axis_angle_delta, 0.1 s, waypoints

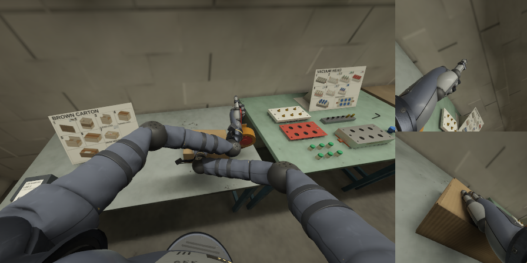R 579 83 834, 34 5 -94, 93 12 34, 32, tips 55 104 75, 27 145 95, 4 156 99, -18 146 95, -40 122 85. L 664 -144 1141, 61 -73 31, -76 -64 0, 0, tips 67 -94 80, 22 -52 79, 5 -45 73, -12 -43 71, -29 -48 74. Base. Head 9 47. Camera 127 12 1512, 67 11 -73, 16 -99 0

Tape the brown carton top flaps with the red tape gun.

right position: -0.3 -0.1 -1.1; rotation: -0.14 0.99 0.01 2.6; gripper: 1.6; thumb: 0.0 0.0 0.1; index: 0.0 -0.6 0.7; middle: 0.1 -1.0 1.1; ring: 0.0 -0.5 0.6; little: -0.1 0.0 0.1
left position: 0.5 0.1 0.0; rotation: -0.75 0.65 -0.10 1.2; thumb: -0.3 -0.1 0.0; index: 0.0 0.0 -0.3; middle: 0.0 -0.1 -0.4; ring: 0.0 -0.1 -0.2; little: 0.0 0.0 -0.1
base: 0.0 0.0 0.0
head: -0.5 -0.1
